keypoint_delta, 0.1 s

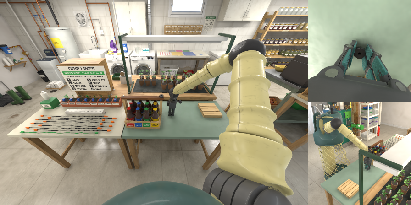R 164 693 709, 0 100 0, -12 0 -99, 27. Base. Camera 1515, 0 62 78, 100 0 0

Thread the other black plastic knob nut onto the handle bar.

R498464501495500474506501527 B500500500
